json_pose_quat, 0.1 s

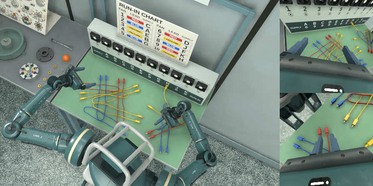R 394 -53 57, -58 41 -71, 58 81 0, 24. L 415 413 211, 75 -39 -53, -46 -89 0, 110. Base. Camera -140 -139 1593, 40 16 -90, 46 -88 4
{"right": {"position": [0.394, -0.053, 0.057], "rotation": [0.365, -0.283, -0.879, -0.115], "gripper": 0.024}, "left": {"position": [0.415, 0.413, 0.211], "rotation": [0.115, 0.851, -0.205, 0.470], "gripper": 0.110}, "base": [0.000, 0.000, 0.000]}

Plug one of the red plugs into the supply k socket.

{"right": {"position": [0.372, -0.036, 0.037], "rotation": [0.362, -0.282, -0.881, -0.118]}, "left": {"position": [0.416, 0.413, 0.210]}}
